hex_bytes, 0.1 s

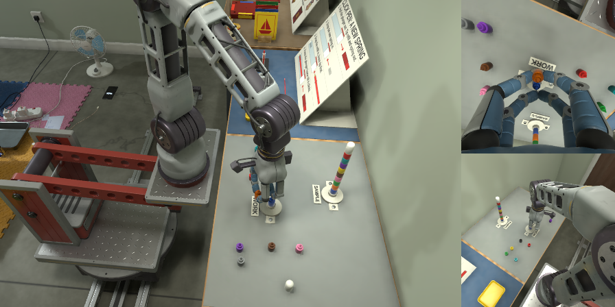R 89 697 507, 0 100 0, -27 0 96, 12, tips 18 -14 146, 18 14 146, -18 6 144, -18 -6 144. Camera 771, 0 74 68, 100 0 0

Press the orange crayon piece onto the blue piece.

7837E77FA7FA8047E8FFF800800800800800800800800800800800800
